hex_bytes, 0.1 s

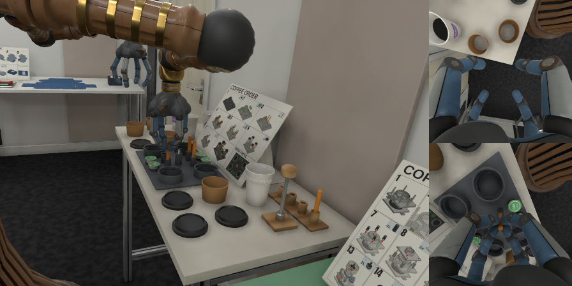R -121 359 980, 0 100 0, -63 0 78, 11, tips 0 -16 177, 15 0 178, 0 15 177, -16 -1 178. L -356 237 1431, 0 100 0, -11 0 -99, 96, tips 0 58 179, 58 0 179, 0 -57 179, -57 0 179. Base. Camera 453, 3 33 94, 100 -9 0

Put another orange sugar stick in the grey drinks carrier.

800800800800800800E488007D380683880080780082E8067C8800807800800800800800800825800800800800800800800800800800800800800800800
